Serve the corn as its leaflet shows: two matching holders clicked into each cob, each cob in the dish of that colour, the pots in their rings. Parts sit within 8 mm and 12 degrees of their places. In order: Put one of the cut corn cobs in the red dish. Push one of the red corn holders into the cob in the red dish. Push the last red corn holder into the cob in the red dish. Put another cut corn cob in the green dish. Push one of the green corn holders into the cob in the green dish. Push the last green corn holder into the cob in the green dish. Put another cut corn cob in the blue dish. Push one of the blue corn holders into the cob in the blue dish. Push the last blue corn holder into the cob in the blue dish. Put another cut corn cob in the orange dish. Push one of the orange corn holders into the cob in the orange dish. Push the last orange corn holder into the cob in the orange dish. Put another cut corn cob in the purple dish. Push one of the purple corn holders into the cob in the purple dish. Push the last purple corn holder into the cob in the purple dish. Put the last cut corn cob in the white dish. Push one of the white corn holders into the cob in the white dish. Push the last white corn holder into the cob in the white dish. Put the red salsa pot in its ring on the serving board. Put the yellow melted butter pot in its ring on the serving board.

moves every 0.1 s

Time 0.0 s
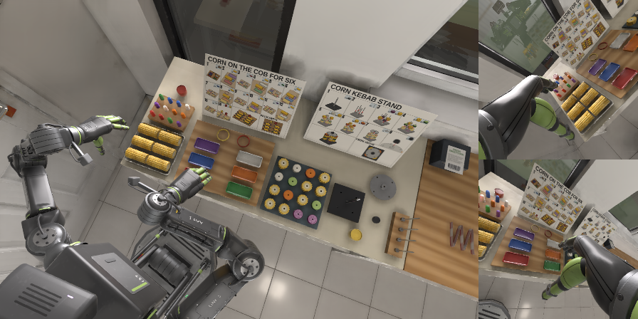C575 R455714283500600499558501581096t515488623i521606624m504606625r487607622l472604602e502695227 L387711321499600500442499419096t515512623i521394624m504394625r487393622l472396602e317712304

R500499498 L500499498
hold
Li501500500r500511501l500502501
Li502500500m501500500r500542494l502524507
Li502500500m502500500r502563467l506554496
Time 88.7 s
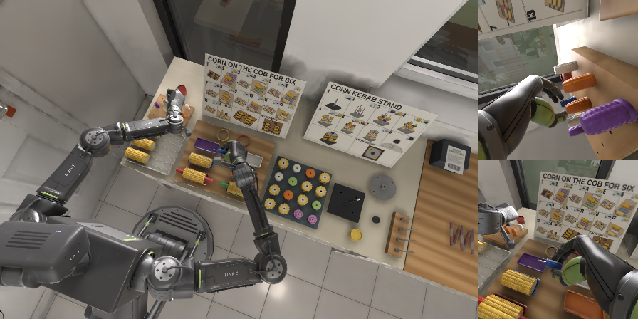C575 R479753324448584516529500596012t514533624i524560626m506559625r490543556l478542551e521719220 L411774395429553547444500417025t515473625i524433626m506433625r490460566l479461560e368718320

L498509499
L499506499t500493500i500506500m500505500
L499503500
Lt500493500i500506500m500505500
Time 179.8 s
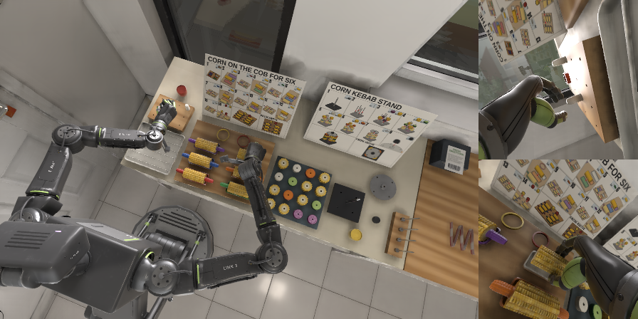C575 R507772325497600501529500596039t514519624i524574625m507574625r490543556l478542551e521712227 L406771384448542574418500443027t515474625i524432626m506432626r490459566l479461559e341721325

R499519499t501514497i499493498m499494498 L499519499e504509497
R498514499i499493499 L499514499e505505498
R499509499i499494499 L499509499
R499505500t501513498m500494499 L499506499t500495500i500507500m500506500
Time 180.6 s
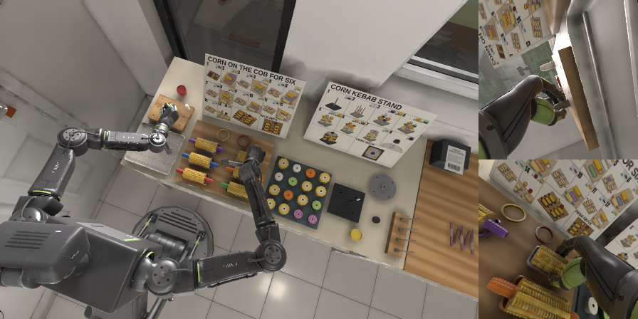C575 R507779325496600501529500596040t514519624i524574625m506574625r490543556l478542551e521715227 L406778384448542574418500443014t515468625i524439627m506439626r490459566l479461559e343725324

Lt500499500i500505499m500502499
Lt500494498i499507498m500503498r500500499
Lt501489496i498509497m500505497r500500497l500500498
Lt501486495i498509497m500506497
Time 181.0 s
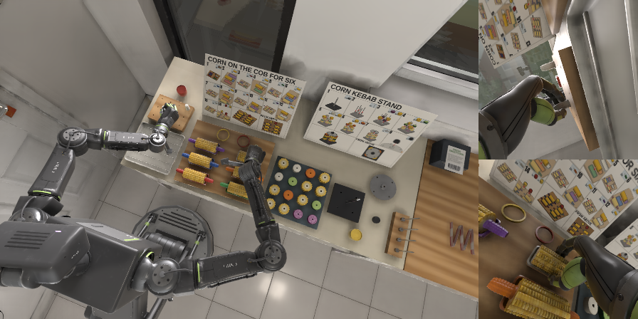C575 R507779325496600501529500596040t514519624i524574625m506574625r490543556l478542551e521715227 L406778384448542574418500443012t515468624i524440626m507441625r490459565l479460558e343725324

Rt501509499i500495500m500496499 L498498499r500500497l501500497
Rt500503500i500498500m500499500 L498493499m499505498r500500497
Rt500499500i500501500m500501500 L498485500l501499498
R499497499t500497500i500503500m500503500 L499474500r500500497l500500498
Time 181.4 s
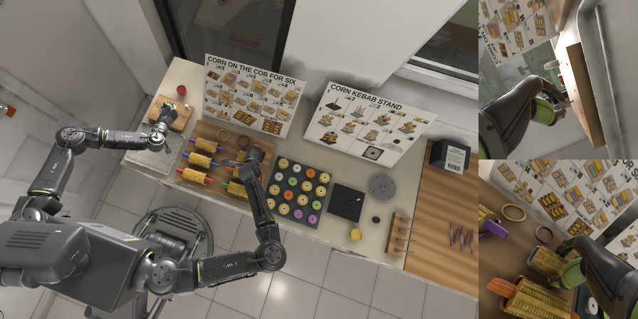C575 R507778325496600501529500596043t514517625i524575625m506575625r490543556l478542551e521715227 L406774384448542574418500443012t515467624i524440626m506440625r490460561l479460555e342724324

R499494499t500495500i500505500m500505500 L499466499
R499487499t500495500i500506500m500506500r500498504l500498504 L497464498499499498500r500500497l500500498e494481505
R498479500t501497500i500503500m500503500r500499504l500499503 L496467497498498495500e493483504
R494472503501499498500r500498507l501498506 L495477495495496492500r500499497l500499498e492490502
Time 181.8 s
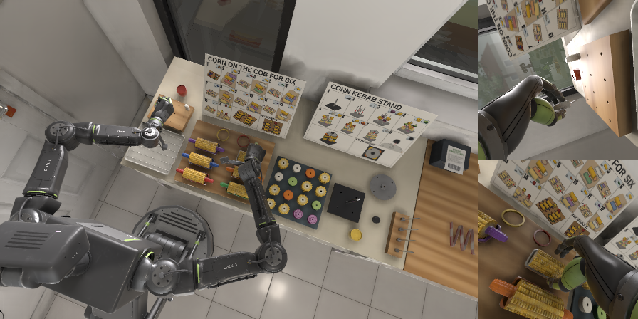C575 R507774325497600501529500596053t514513625i524580625m506580625r490541559l478540553e521714227 L405761383449545573419502442012t515467624i524441626m506440625r490460559l479460553e338717326

R488471508501497495500t501501500i500499500m500499500 L493488494493494488500e489498500
R479479515502493491500r500500503l500500503 L491496492492493486500e490500500
R471489522502490488500t500502500r500500503l500500503e495498526 L490499492491493485500t502487496r500499499l500499499e487503499
R467495525502489487500t500506500i500497500m500498500l501500502 L491499492491493484500e486505498
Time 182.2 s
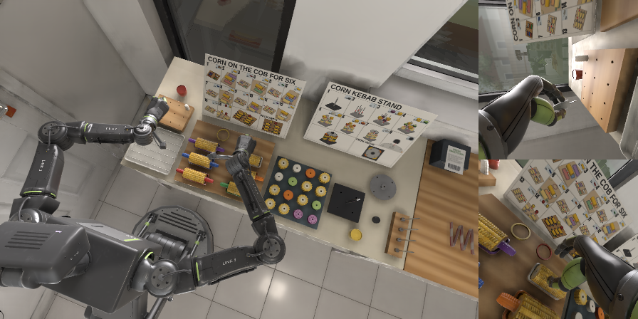C575 R497765332511599505517493598050t515514625i524580625m506580625r490541565l478539558e520712233 L402759379454565561427512432012t515467624i524441626m506440625r490458557l478459552e333716326

R467496525503489486500t500503500m500497500 L490500492491492485500e487504498
R466497525503488486500t500504500 L490499492491492485500r499499499
R466497525503488486500t500501500i500498500m500497500 L491499492491493485500
R466497525503488486500t500504500i500498500 L490499492491493485500
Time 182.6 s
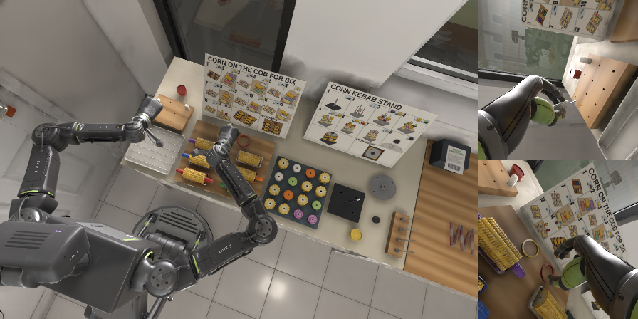C575 R483764343529595513497487599043t515518625i524576625m506576625r490541566l479539559e514713247 L399760375465581547439518423012t515467624i524441626m506440625r490458556l478458551e327718324

R466498525503488486500t499500500i500499500m500499500 L490499492491493485500
R466497525503489486500t500505499i500497499m500498499 L490500492491493485500
R466498525503489486500t500500499i500499500m500499500e480500530 L490500492491493485500
R467498525504488486500t500504500i500498500m500498500e478499530 L489500491491493485500
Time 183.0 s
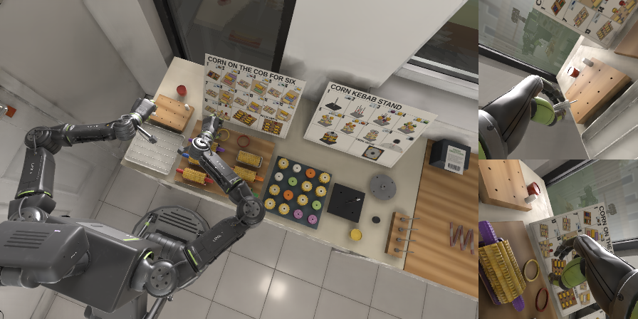C575 R469763355545586524477485596038t515521624i524574625m506574625r490541566l479539559e506714261 L396760371481593532452520414012t515467624i524441626m506440625r490458556l478458551e319721322

R467498525504488485500t500500501i500498500m500497500e477500528 L490500492491493484500
R468498524503488486500t500503500i500498500m500499500e476501526 L490501491491493485500
R468497524503488486500t500501500i500497500m500497500e475501524 L490500491491492485500
R468498524503488486500t500504499i500498500m500499500e473500524 L490500492491492485500
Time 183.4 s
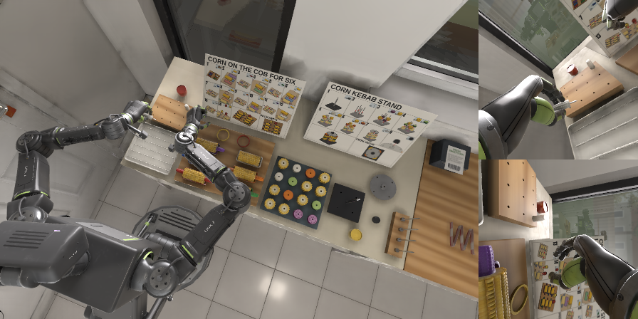C575 R455762366556574538457487589033t515523624i524571625m506572625r490541566l479539559e495714272 L392761367501598519468518407012t515467624i524441626m506440625r490458556l478458551e310723319

R468499523503488486500t500501500i500497500m500497500e472499523 L490501492491493485500
R469499524503488486500t500503500i500499500m500499500e472498521 L490501491491493485500
R469498524504488486500t500501500i500498500m500497500 L491501491491493485500e479503489
R469498524504489487500t500503500m500499500 L491501491491493485500e481501489
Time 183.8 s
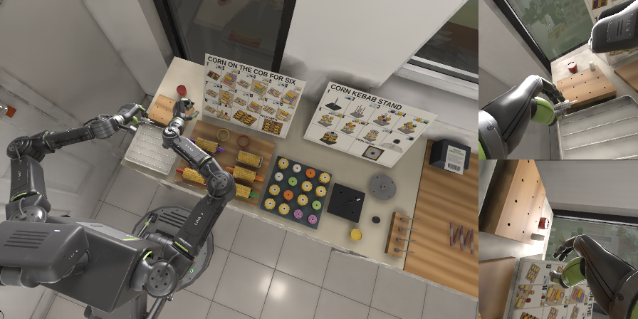C575 R442762377563558552440494580028t515526624i524569625m506569625r490541566l479539559e482713281 L389762363522597508482512402012t515467624i524441626m506440625r490458556l478458551e302725314

R471498522503489487500t500501500i500498500m500498500 L491500491492493485500e479502487
R478498517502491490500t500503500 L490502491492493485500e480502486
R484498512502493493500t500499500i500501500m500501500 L491502491491493485500
R491499506501496496500t500504500i500498500m500498500 L494501492493495488500
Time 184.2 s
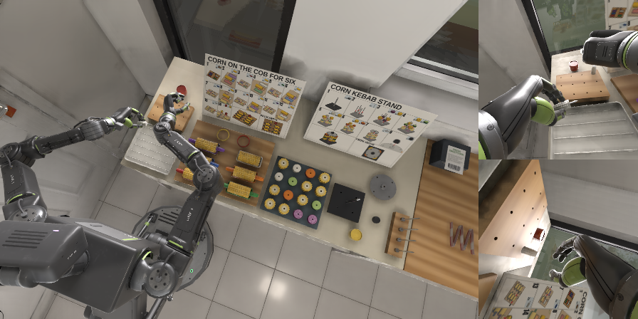C575 R432761385563548561431500572026t515527624i524568625m506569625r490541566l479539559e471713286 L386763359543590500494503400012t515467624i524441626m506440625r490458556l478458551e293725308

R496500502501498498500t500499500i500499500m500499500 L496500494495497492500t503487496r500499500
L498499496498498496500
R501499499 L499500497499499498500
R501498499500500500500 L500499499499499499500
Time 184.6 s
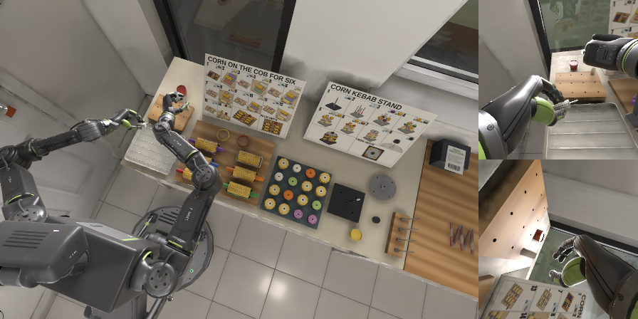C575 R431761385563547562430500571025t515527624i524567625m506567625r490541566l479539559e470713287 L385763358549587498496500400012t515467624i524441626m506440625r490457556l478458551e290726305

Rt500499500
L500499499
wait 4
R501499499
R503499498 L502498498
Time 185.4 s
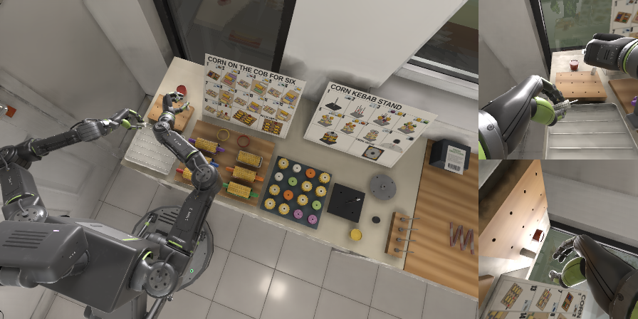C575 R432761385563547562430501571026t515526624i524567625m506567625r490541566l479539559e470713287 L385763358549587498497499400012t515467624i524441626m506440625r490457556l478458551e290726305

hold
hold
R500499499 L501499499
hold
hold
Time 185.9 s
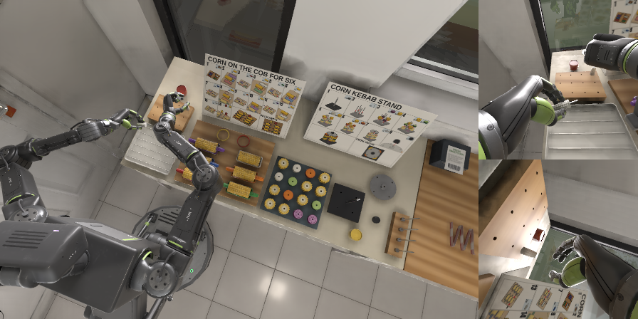C575 R432761385563547562430501571026t515526624i524567625m506567625r490541566l479539559e471713287 L385763358549587498497499400012t515467624i524441626m506440625r490457556l478458551e290726305

R499507497
R496517496
R496523497
R498524498
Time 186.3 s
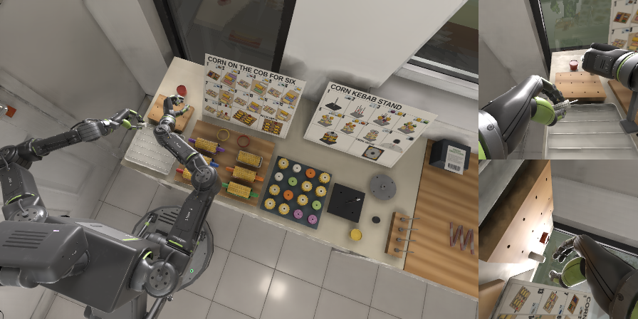C575 R431766384563547562430501571026t515526624i524567625m506567625r490541566l479539559e469718286 L385763358549587498497499400012t515467624i524441626m506440625r490457556l478458551e290726305

R500521498
R500516498
R500511499500499500500
R500507499t500502500i500498500m500498500
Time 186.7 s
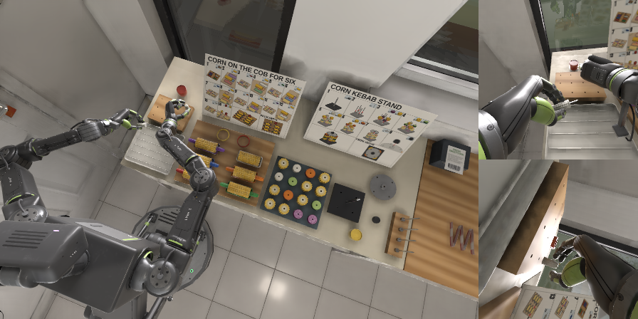C575 R430775384563547562430501571026t515526624i524567625m506567625r490541566l479539559e467723286 L385763358549587498497499400012t515467624i524441626m506440625r490457556l478458551e290726305

R501503499t500504500i500496500m500496500
R501501499i500496500m500496500
Rt500504500i500496500m500496500
Rt500503500i500495500m500496500
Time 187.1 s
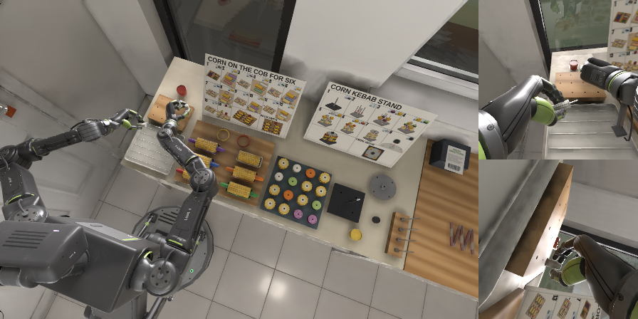C575 R431777384563547562429501571018t515530624i524563625m506563625r490541566l479539559e467724286 L385763358549587498497499400012t515467624i524441626m506440625r490457556l478458551e290726305

Rt500503500m500496500
Rt500503500i499500500m500495500
Rt500499500i500501500m500495500
Rt500504499i500497499m500499499
